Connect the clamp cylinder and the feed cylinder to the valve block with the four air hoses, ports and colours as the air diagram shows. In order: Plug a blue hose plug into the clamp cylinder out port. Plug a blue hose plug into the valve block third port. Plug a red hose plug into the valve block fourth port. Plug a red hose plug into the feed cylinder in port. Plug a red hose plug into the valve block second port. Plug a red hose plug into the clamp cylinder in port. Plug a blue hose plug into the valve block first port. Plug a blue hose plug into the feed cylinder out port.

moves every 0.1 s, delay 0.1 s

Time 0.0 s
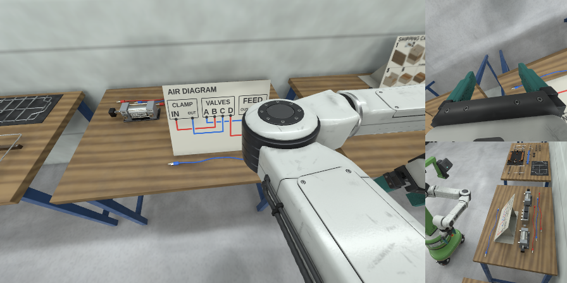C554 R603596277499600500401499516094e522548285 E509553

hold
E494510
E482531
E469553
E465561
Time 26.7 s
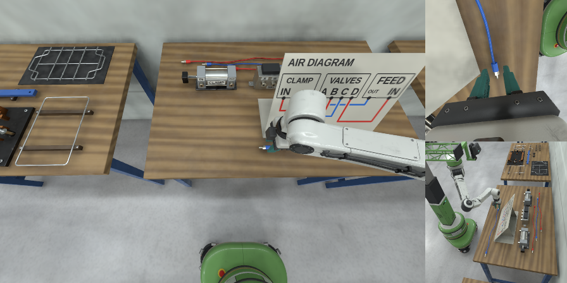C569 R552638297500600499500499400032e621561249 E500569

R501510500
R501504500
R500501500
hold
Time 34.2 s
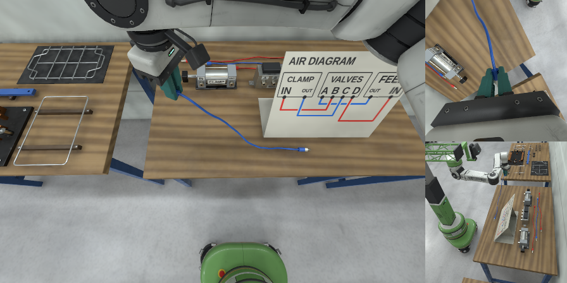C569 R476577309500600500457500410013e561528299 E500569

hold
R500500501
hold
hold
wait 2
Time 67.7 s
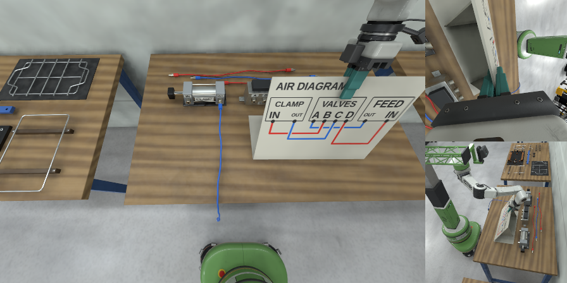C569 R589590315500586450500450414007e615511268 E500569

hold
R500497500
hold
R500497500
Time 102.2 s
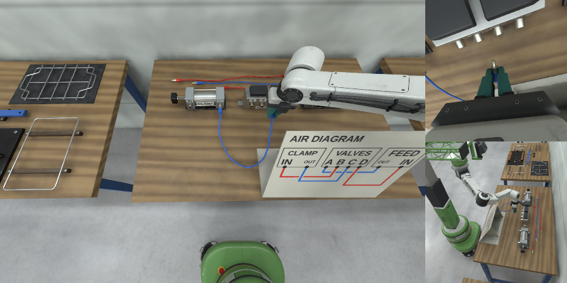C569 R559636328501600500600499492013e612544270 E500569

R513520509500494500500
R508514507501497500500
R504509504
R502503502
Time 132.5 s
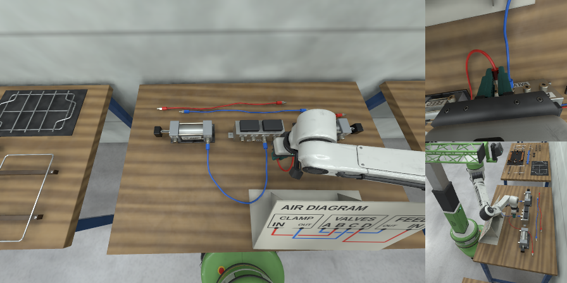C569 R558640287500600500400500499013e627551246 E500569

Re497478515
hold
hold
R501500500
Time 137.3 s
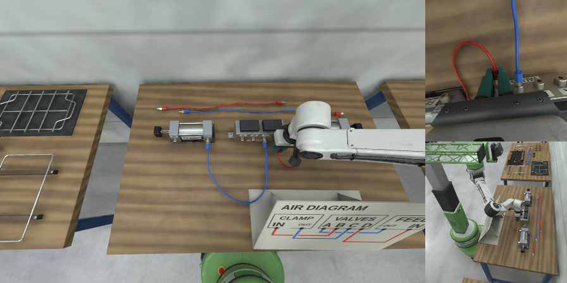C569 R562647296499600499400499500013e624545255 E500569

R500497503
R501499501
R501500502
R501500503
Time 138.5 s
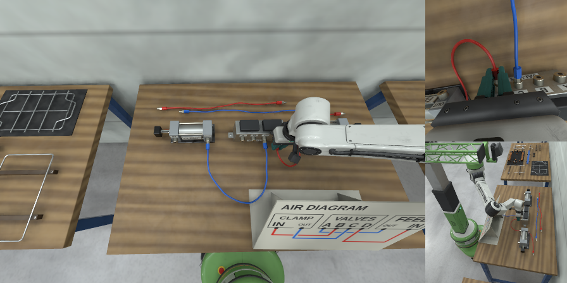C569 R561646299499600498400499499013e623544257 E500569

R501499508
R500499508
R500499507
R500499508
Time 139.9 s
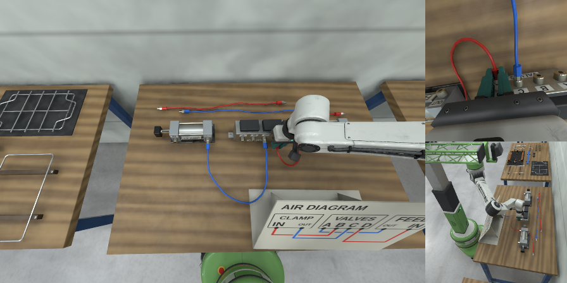C569 R562646300499600498400499499013e623544258 E500569

R500500501
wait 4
R500500500
hold
hold
R500500499
hold
hold
R500500498
hold
hold
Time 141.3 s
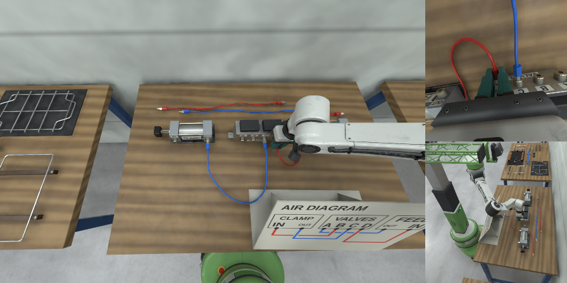C569 R562646300499600498400499499013e623544257 E500569

R500500497
hold
hold
hold
R500499500500500500500
hold
hold
hold
R500500499500500500516
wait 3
R500499500
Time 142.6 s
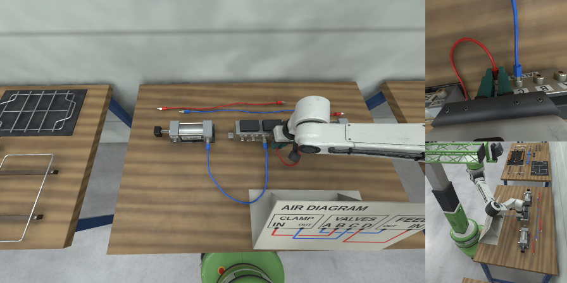C569 R562646299499600499400499499017e623545257 E500569

hold
hold
hold
R500497499
R500493497499500500500
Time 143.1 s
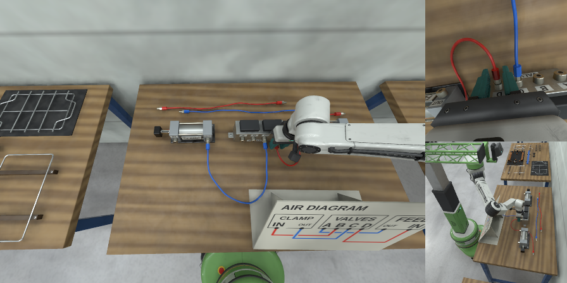C569 R561646299499600499400499499029e623545257 E500569

R500485497
R500478498500501500500
R501471499500504500500
R503467500500507500500e506476497
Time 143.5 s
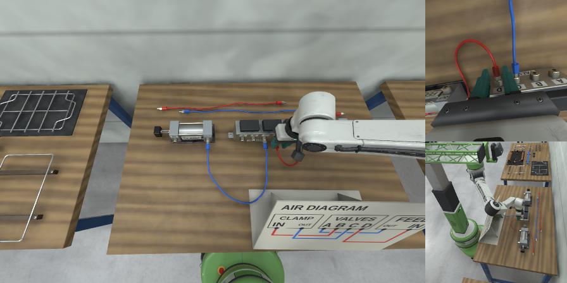C569 R562640299499600498400499499029e624541256 E500569

R509468503500511500500
R517471507500514500500
R524474511500516500500
R528477513500517499500
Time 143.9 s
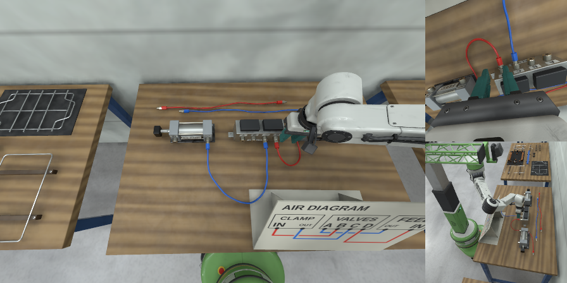C569 R565626300499600499401499514029e627531253 E500569

R530482513500517499500
R530487513500516500500
R530493513500516500500e505493489
R530497514500516500500
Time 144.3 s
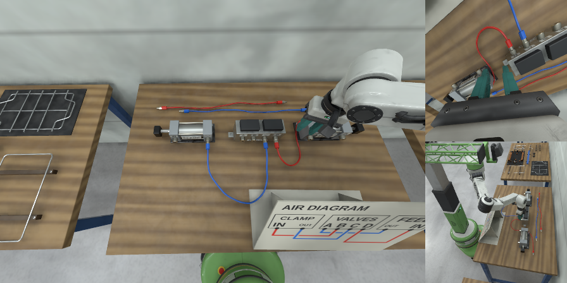C569 R578619305499600499407499538029e631526247 E500569

R530499516500516500500
R532500519501517500500
R533502520500517500500e500502500
R533502521500516500500
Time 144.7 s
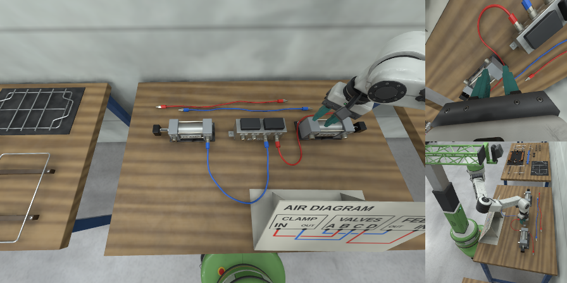C569 R591615312499600500419499559029e632523244 E500569

R533501522500515499500
R533501522500516499500
R534502522500516500500e496504508
R535502522501516500500
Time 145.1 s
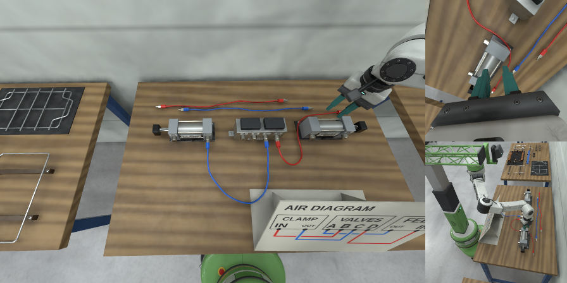C569 R605616321499600499435500576029e631524246 E500569

R535503521501516499500
R534504520500516500500
R533506519500516500500e492508514
R533505518500516499500
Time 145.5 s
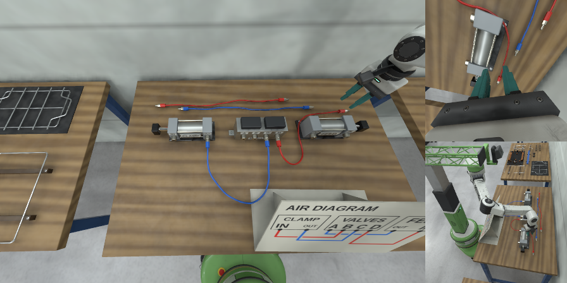C569 R620615330499600500455499589029e629526250 E500569

R531505515500516499500
R529510512500516500500
R527517511501514499500e487516514
R524526510501511499500
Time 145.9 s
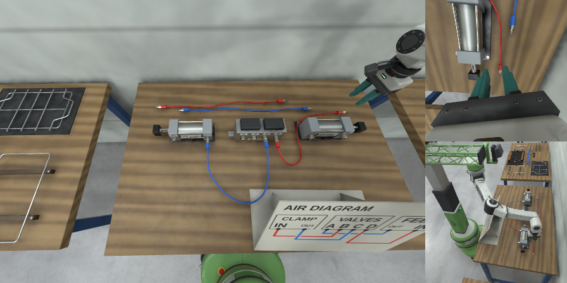C569 R633621336498600500477500597029e625533256 E500569

R518528507500508499500
R513525504500505500500
R508516503501503499500
R505510501501502499500
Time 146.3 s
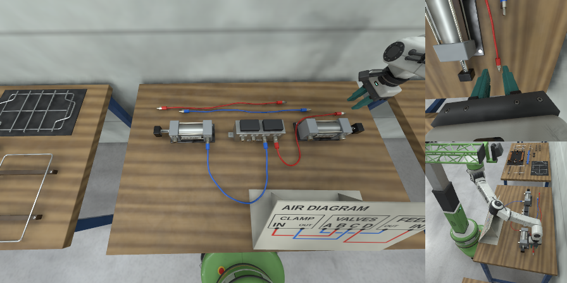C569 R641634339498600500489500599029e619544263 E500569

hold
hold
R500500500500500500500
hold
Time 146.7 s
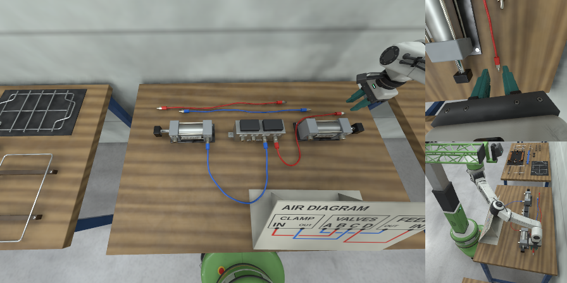C569 R643636340499600501491499600029e618546263 E500569

hold
R500501500
R500503500
R500507500
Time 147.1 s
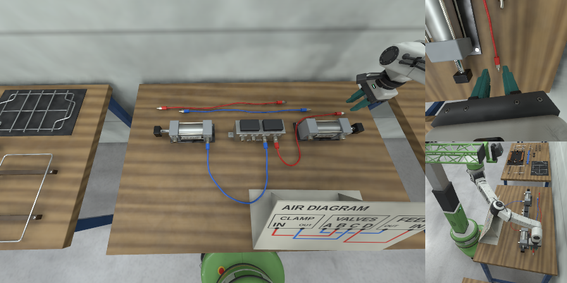C569 R643637340499600501491499600029e617546264 E500569

R500510500500501500500
R500515501e490508508
R500519501500501500500
R500521500500501499500
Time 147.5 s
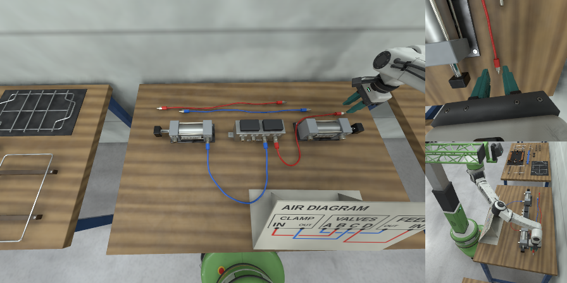C569 R643642340499600501492499600029e615549265 E500569

R500520500
R500517500500501500500
R500514500
R500510500500501500500
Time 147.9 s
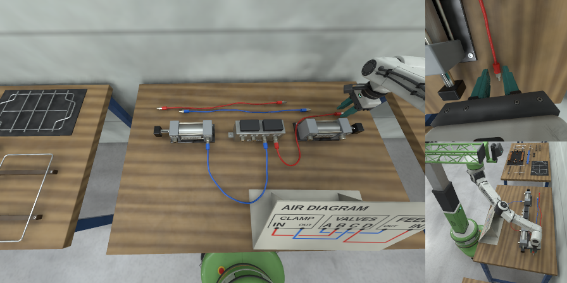C569 R643651340499600500494500600029e609556269 E500569

R500506500
hold
hold
hold
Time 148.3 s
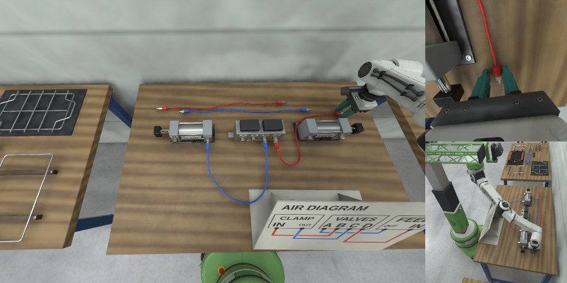C569 R643653340499600500495500600029e605558271 E500569

R500500500
hold
R499502499
R499503499
R500503499
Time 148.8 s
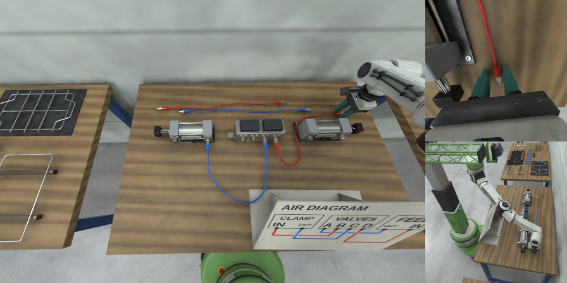C569 R643654340499600500495500600029e605559271 E500569

R500502500
R499502500
R499502500
R500502500e496501503
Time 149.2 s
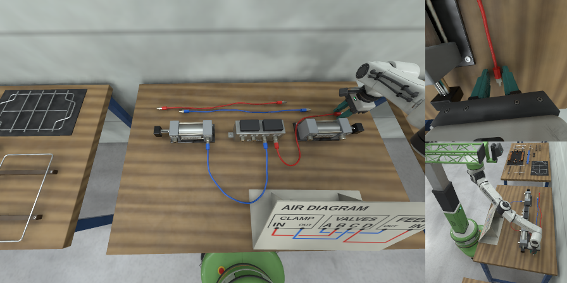C569 R642655340499600500495500600029e604560272 E500569

Re496501503
Re497500501
R500500500
hold
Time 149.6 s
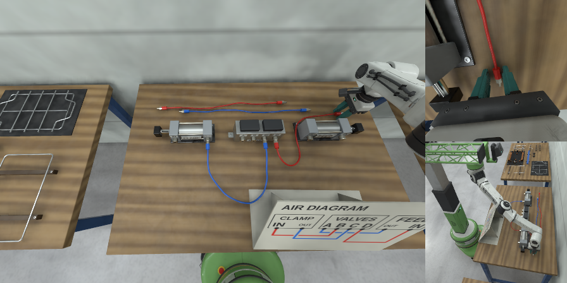C569 R643655340499600500495500600029e602560273 E500569

hold
hold
R501499499500500499470
hold
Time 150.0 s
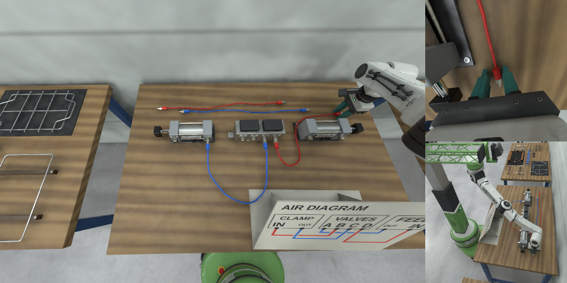C569 R642655340499600500495500600029e601560274 E500569

hold
hold
hold
hold
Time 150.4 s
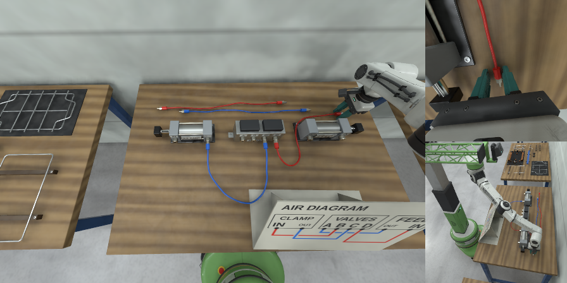C569 R643655340500600500495500600026e603560272 E500569

hold
hold
hold
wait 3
R499497500
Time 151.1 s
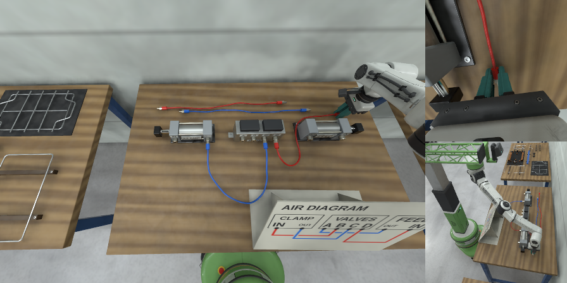C569 R643655340500600500494500600014e603560272 E500569

R499492500
R500484500
R500476499
R500467498
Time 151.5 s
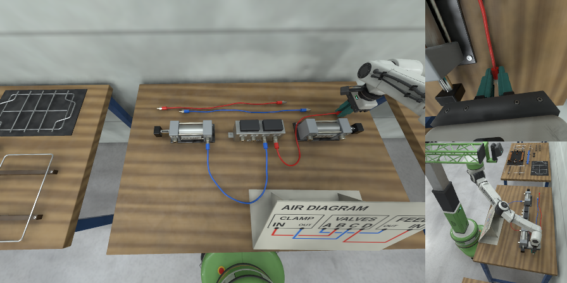C569 R642651340500600500494500600014e608557270 E500569

R500461497500499501500e526470483
R499459496500495501500
R499459494500491501500
R499459491500489500500
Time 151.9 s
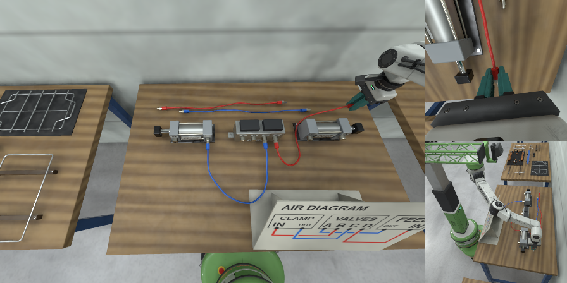C569 R642635339500600501490499599014e619546262 E500569

R498459489500488500500e518469481
R497460486500487501500
R497461484499487501500
R496463482499486500500
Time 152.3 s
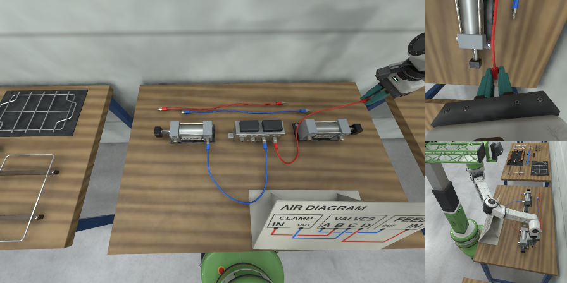C569 R641619334500600501472499596014e627534254 E500569

R495465481500485500500e513473477
R494476480500484501500
R494487480500483501500
R493496480499483500500
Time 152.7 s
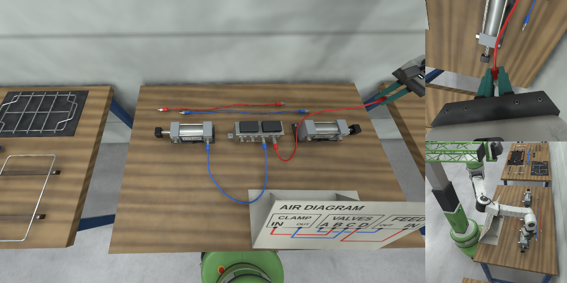C569 R639609326500600501452499588014e632525244 E500569

R494498481500483500500
R493500481500483500500e506495483
R494501481500484500500
R493501480499484500500
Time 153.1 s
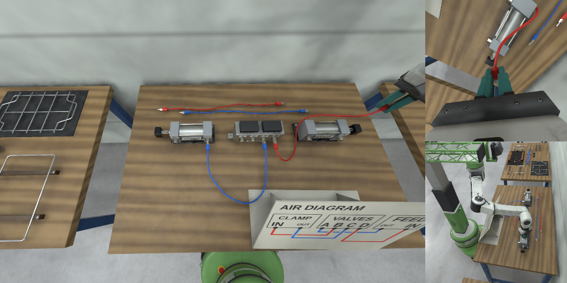C569 R636607318500600501432499573014e635523236 E500569

R493502480499483501500
R493503480500483501500
R492504480500483500500e504496483
R492505480500483500500
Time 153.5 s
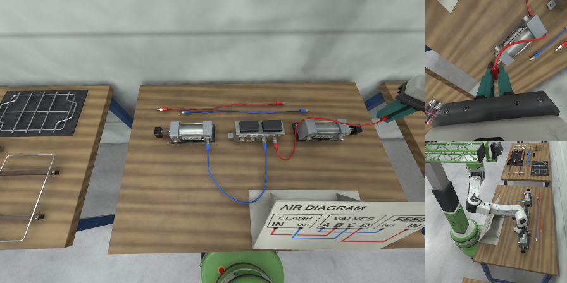C569 R633609309499600501416499554014e637522228 E500569

R492505480499484500500
R492507480499484501500
R492509480500483500500
R492511479500483500500
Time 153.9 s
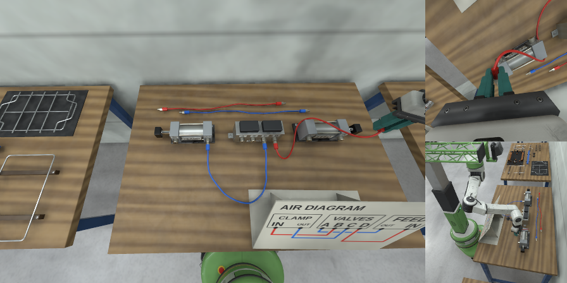C569 R630611301499600500405499533014e639522222 E500569

R492511479500484500500e502500485
R493510482500486500500
R494509486500489500500
R496506490499493500500
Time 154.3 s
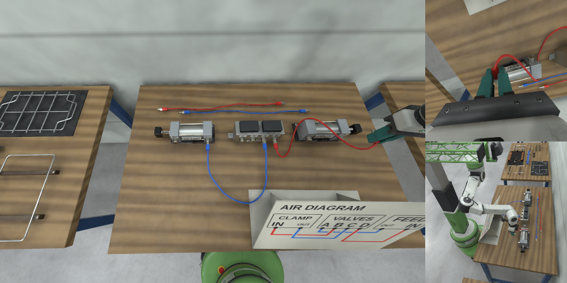C569 R626616293499600500401499511014e639522215 E500569

R498504493499496500500
R499502497500498500500
hold
hold
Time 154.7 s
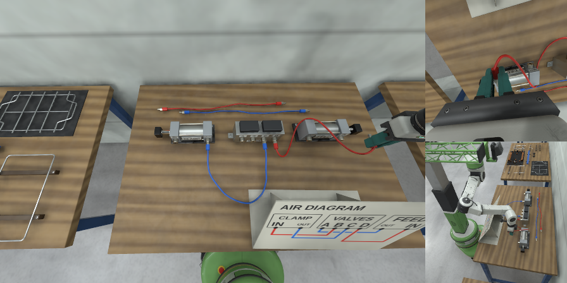C569 R625618291499600500400499506014e640523213 E500569

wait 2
R499497500
R498495501
R496490502
R493486503500501500500
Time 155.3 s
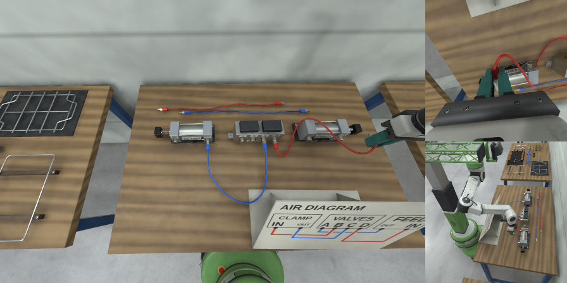C569 R625616291499600500400499506014e640523213 E500569

R491482504499502500500
R489479505499502500500
R487477505500502500500
R487476505500502500500
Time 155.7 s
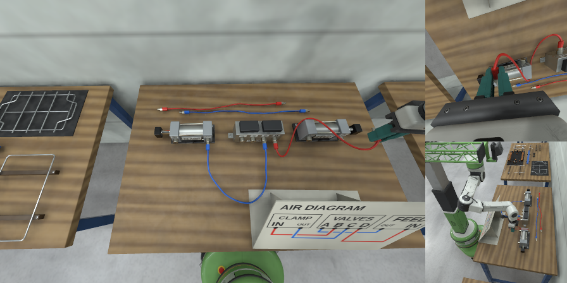C569 R621609293500600500400500508014e639519215 E500569

R487476505500502501500e498483506
R487476506500502501500
R488476506500502500500
R487478505499502500500
